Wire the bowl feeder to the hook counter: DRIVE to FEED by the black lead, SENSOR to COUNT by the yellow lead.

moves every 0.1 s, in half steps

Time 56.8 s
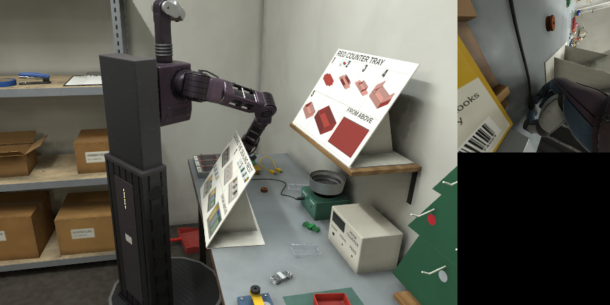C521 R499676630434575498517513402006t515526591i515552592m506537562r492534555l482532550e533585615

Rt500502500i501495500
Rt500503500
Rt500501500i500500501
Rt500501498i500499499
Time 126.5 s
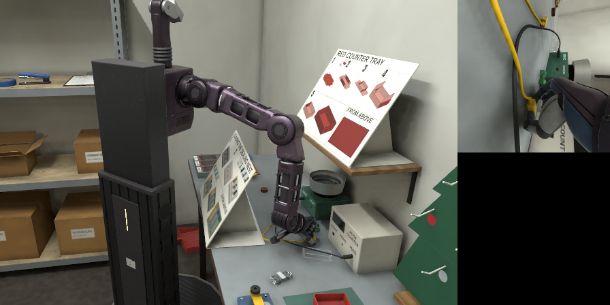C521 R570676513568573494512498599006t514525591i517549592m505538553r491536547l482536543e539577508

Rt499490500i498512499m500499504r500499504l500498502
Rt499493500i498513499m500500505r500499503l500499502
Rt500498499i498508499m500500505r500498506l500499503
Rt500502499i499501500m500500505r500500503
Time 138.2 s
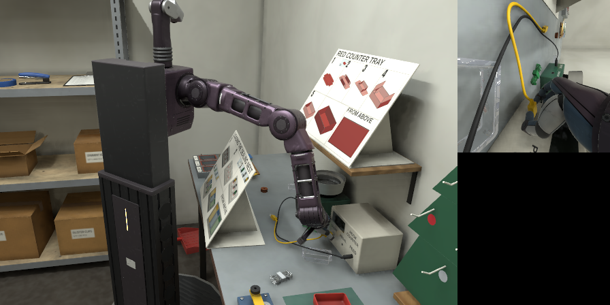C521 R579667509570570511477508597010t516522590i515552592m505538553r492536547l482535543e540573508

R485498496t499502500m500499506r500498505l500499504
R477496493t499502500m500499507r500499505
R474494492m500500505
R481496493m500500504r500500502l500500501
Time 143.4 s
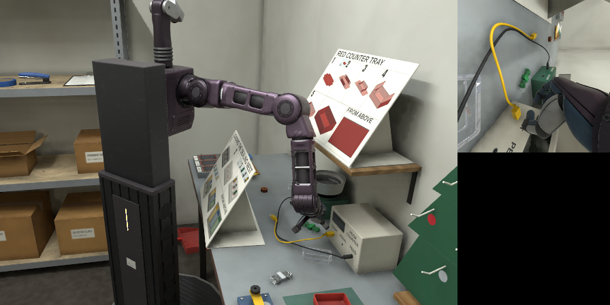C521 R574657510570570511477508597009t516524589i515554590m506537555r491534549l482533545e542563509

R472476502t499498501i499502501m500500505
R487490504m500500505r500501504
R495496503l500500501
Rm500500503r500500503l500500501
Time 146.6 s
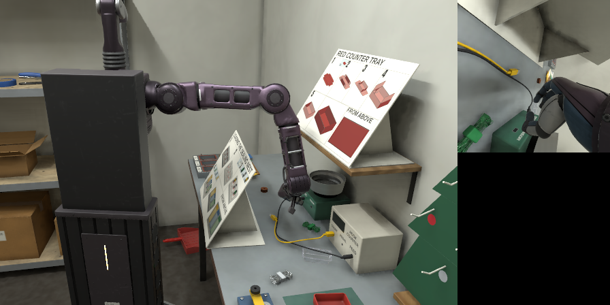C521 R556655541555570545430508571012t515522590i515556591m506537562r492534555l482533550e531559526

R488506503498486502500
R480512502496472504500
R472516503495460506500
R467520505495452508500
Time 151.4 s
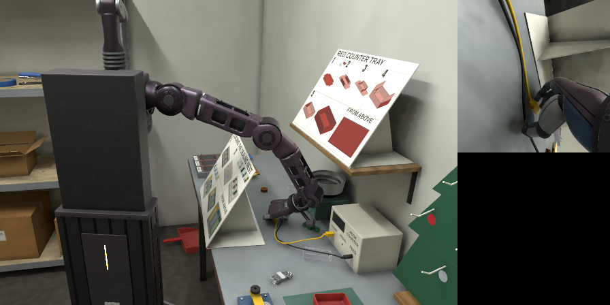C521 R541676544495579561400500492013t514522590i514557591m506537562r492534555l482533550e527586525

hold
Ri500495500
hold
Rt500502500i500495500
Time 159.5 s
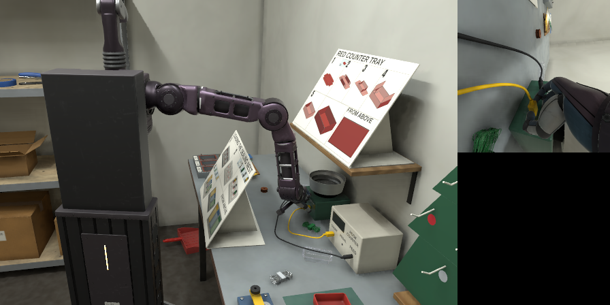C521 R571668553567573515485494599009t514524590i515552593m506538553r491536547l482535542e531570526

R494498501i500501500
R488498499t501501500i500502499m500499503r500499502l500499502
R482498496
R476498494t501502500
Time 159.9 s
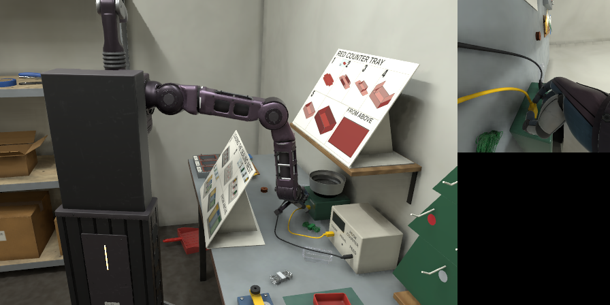C521 R569667553567573515485494599009t515524590i515554592m506537555r491535548l481534544e531570526

R476496496t500502500r500500501
R480498498t500501500
R486498499m500500503r500500502l501499502
Rm500500505r500500503l501499503
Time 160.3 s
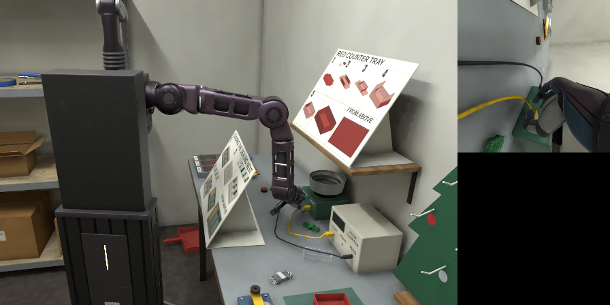C521 R565667552567573515485494599008t515525590i515554592m506537556r491535550l481534545e531569526

Ri500499500
Rm500500504r500500503l500500503
hold
Rt499504500i500495500r500499503l500500502
hold
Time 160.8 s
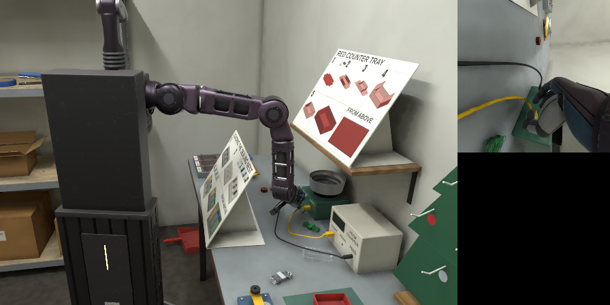C521 R565667552567573515485494599006t515526591i515553592m506537562r491535554l482533549e531569526

Rt500504500
hold
Rt500500499i500498499
Rt501505497i502493496m500500499r500500499l501500499
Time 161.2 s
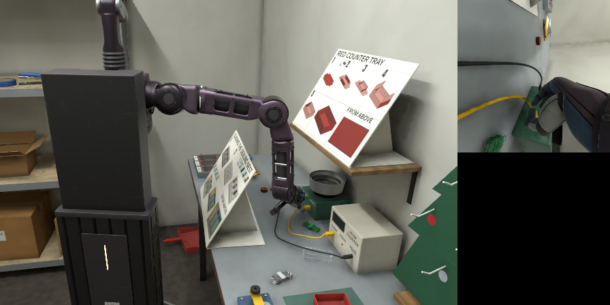C521 R565667552567573515485494599001t515529590i515549592m506537562r491534555l482533550e531569526

Rt502512493i503487492m500500497r500500497l501500498
R502498502t502512493i503488493
R506498503t500500501i499504502m499500502r500500501l500500501
R512498503t499497503m499500502r500500502
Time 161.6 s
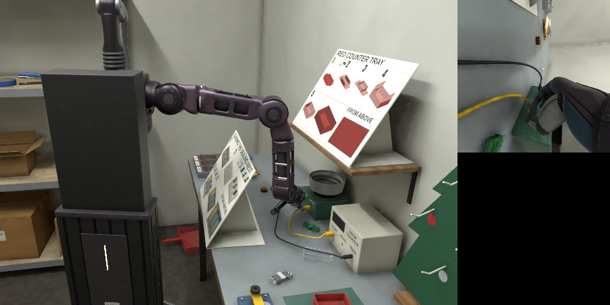C521 R566667552567573515485494599000t515533588i517542588m506537559r491534553l482533548e531569526

R514498503
R516500503i499505504m500500501r500500501
R516500503i499503502
R520500506t498498501
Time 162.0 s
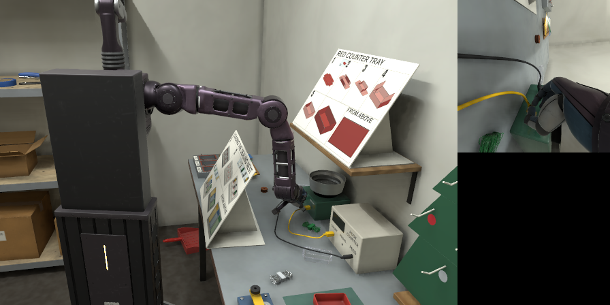C521 R567666552566573515485494599000t517532590i516547590m505537562r491534555l482533550e531569526

R524500506i499504503
R528500507t496497502
R530500507t496498501i499504503
R528502507t497503499i500499501m500500499r500500499
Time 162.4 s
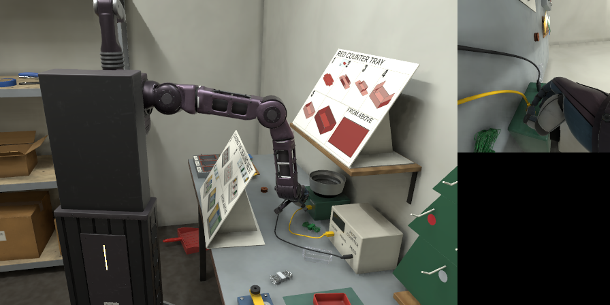C521 R569666553566574515485494599000t518531589i516547589m505537562r491534555l482533550e531569526

R524502506t498507498i501495499m500500497r500500497l500500498
R524504506t498511496i501491497l501500498
Rt497511495i501492497m500500497
Rt497508497i501495499m500500497r500500498l501501498
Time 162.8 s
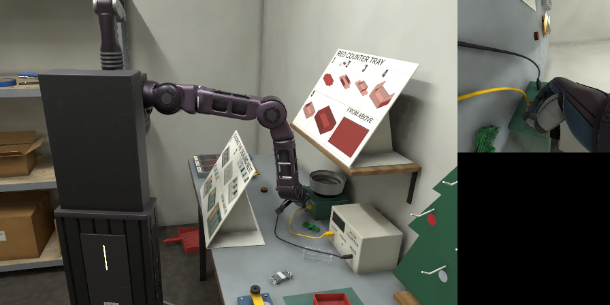C521 R570666552566574515485494599000t520534587i517543587m505537559r491534553l482533548e531569526

Rt496506498i500497500r500500498
Rt497504499i500499501l500500499
R521504510t496498502i499503503m500500502r500500501l501500501
Rt495491504i498511505m500500502r500500504l500500502
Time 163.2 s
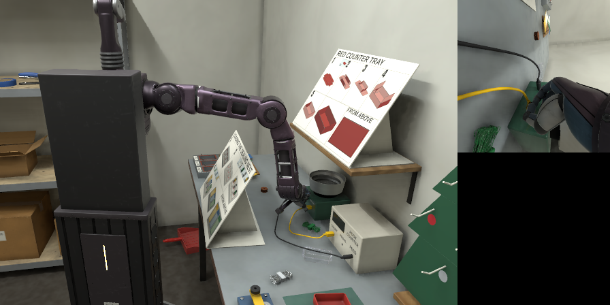C521 R570666552566574515484494599000t520534587i517543587m505537557r492534551l482533547e531569526

Rt495488505i498514505m500500505l500500503
R519500508t494486506i497516506r500500502l500500501
R518496506t493485505i497516506m500500502r500500501l500500501
R510488505t492486505i497512505m500500501
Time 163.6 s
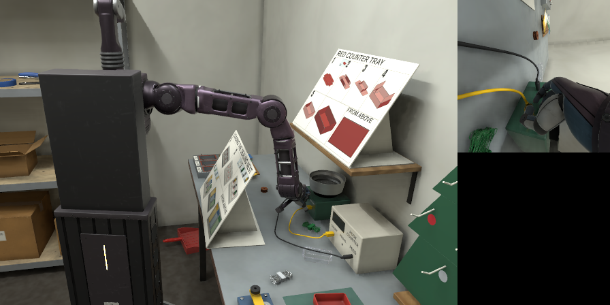C521 R570665553566574515485494599004t521529587i515555591m505537562r492534555l482533549e531569526

R498474504t490486505i499501500
R484462505t488488503i500497499l500499501
R459460504t495499501i501495499
R453460506t501506499
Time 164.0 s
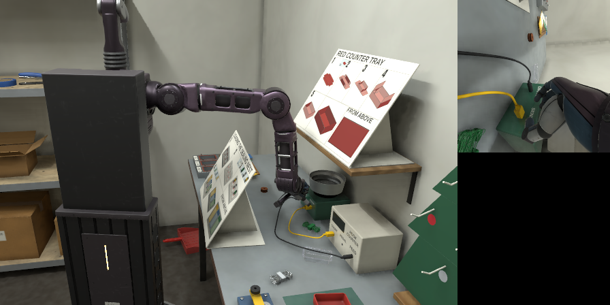C521 R567659554567573514485494599020t511515591i514558592m505537562r492534555l482533550e532561527

R464470503t503507499
R480484502
hold
Rt501501500
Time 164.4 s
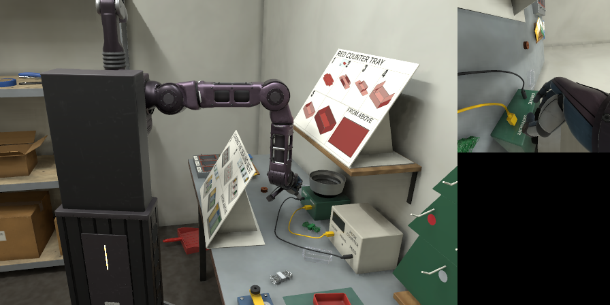C521 R562655554567573514485494599013t514521591i514557592m505537562r492534555l482533550e531556528

hold
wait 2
E499500
E487501
E464503
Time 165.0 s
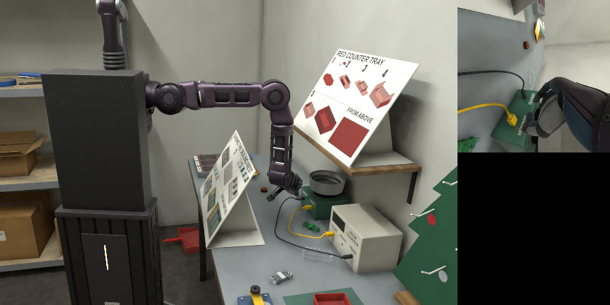C521 R562655554567573515485494599012t514522591i514557592m505537562r492534555l482533550e531556528

E434506
E403508
E376510
E354512
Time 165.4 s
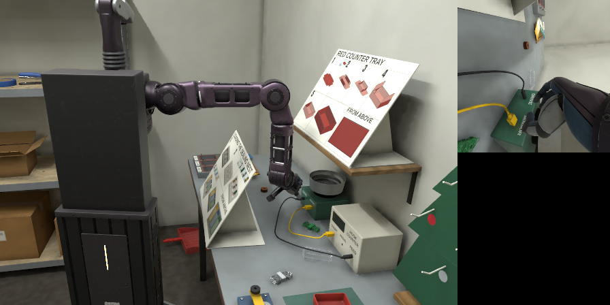C521 R562655554567573515485494599012t514522591i514557592m505537562r492534555l482533550e531556528

E340513
E334514
E336514
E346513
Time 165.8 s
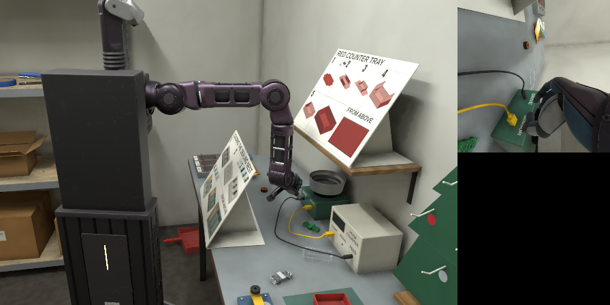C521 R562655554567573515485494599012t514522591i514557592m505537562r492534555l482533550e531556528

E364511
E388509
E419507
E452504
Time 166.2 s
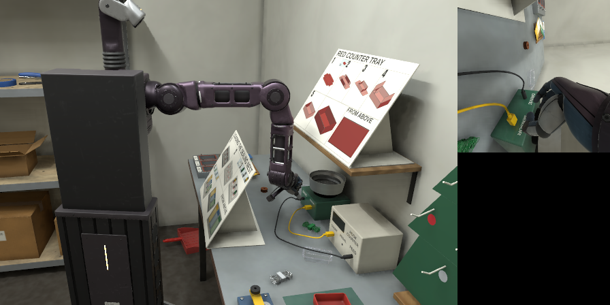C521 R562655554567573515485494599012t514522591i514557592m505537562r492534555l482533550e531556528

hold
hold
hold
hold
hold
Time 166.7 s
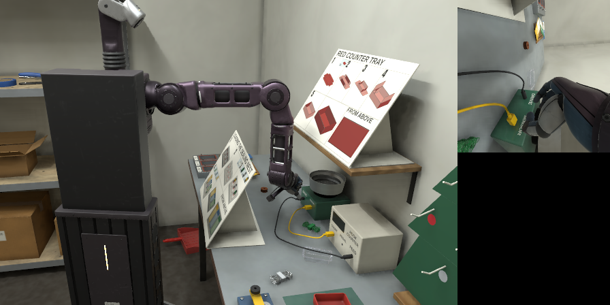C521 R562655554567573515485494599012t514522591i514557592m505537562r492534555l482533550e531556528

hold
B501500501
B507499506
B519498516
B533497527
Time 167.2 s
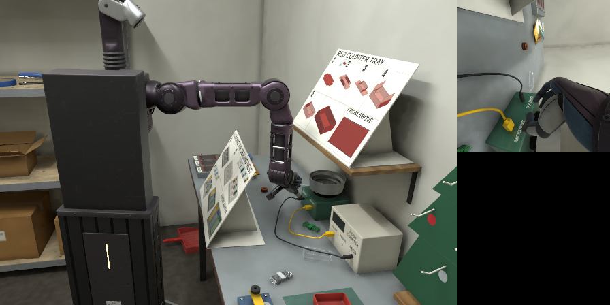C521 R562655559566573516483494598012t514522591i514557592m505537562r492534555l482533550e532556534

B546497537
B555497545
B561497551
B564496553
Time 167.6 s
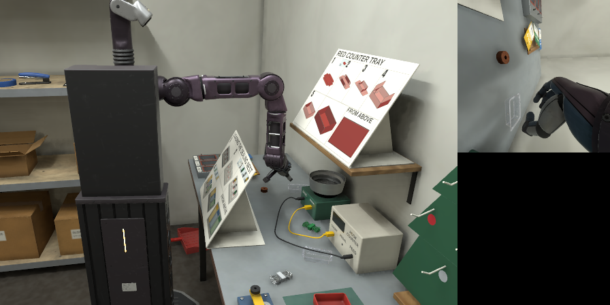C521 R557655601564573524471494595012t514522591i514557592m505537562r492534555l482533550e530556570

B563496551
B558497548
B550497542
B539497533
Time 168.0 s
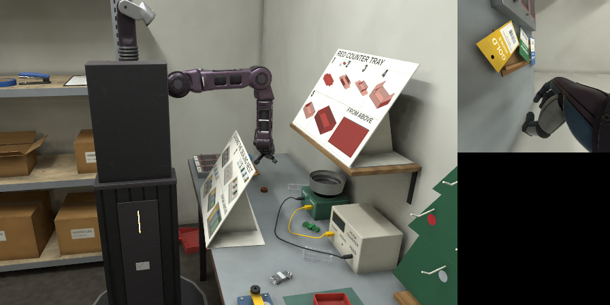C521 R546655645560573532458495590012t514522591i514557592m505537562r492534555l482533550e524556611

B527498522
B513499511
hold
hold
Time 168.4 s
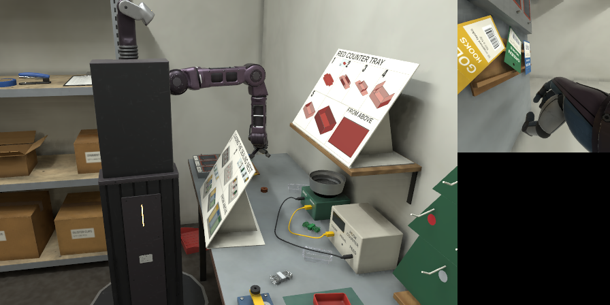C521 R541655658558573535454495589012t514522591i514557592m505537562r492534555l482533550e520556623

hold
R497500503
hold
hold
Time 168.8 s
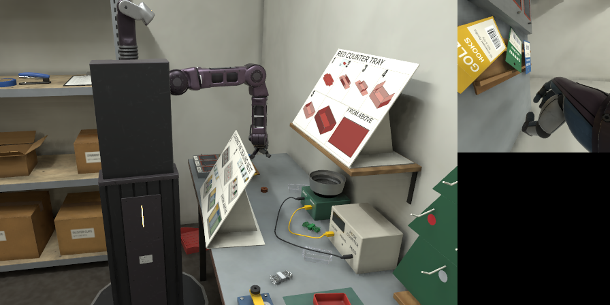C521 R541655657558573535454494589012t514522591i514557592m505537562r492534555l482533550e521556622

hold
hold
hold
hold
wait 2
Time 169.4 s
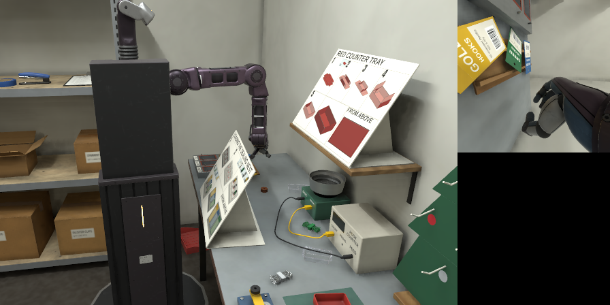C521 R541655657558573535454494589012t514522591i514557592m505537562r492534555l482533550e521556622

R490500503501506503500t500498500i500502500
R482502508501512503500t498487501i498514501
R469504514502522505500t499483508i498522511
R459506519505532510500t499481512i499521513
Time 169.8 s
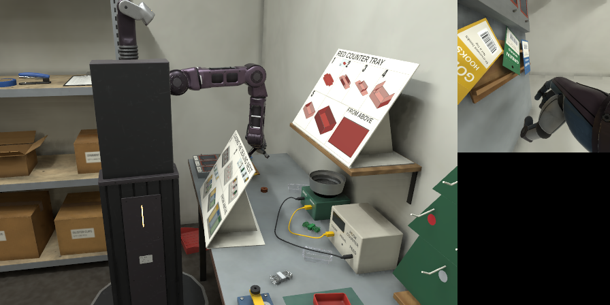C521 R538656658560574531462492592028t513512593i513569596m505537562r492534555l482533550e521556622

R450508527508542513500t501486511
R443508528507548515500t500492506
R439510527507550515500
R440510525505548515500t499498501
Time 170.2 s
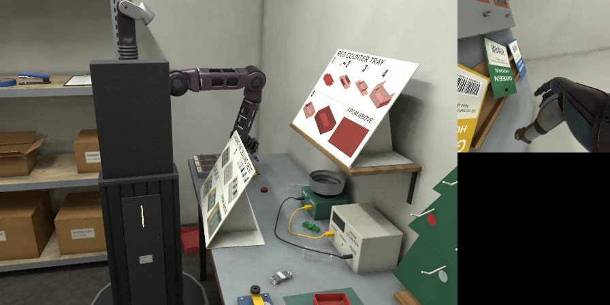C521 R528658664559579516494485599048t513498604i513581605m505537562r492534555l482533550e521561622

R439510527505548515500
R440508530507548515500
R446508527506546513500
R455510524504540512500
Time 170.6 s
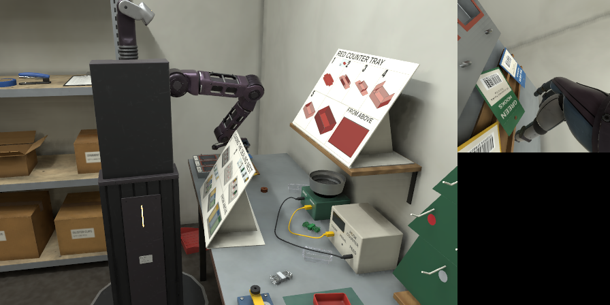C521 R517659668554584502526482595050t513496605i513581605m505537562r492534555l482533550e520571624

R467508516504528508500
R477504511502518505500
R488500504501508503500
hold
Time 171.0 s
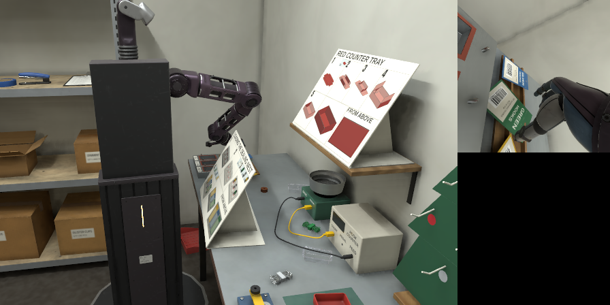C521 R511661671548587494544482588050t513496605i513581605m505537562r492534555l482533550e518577625

hold
hold
hold
R497508501t500503498i500498498
R497516501497500501500t500508501i500492501m500500499
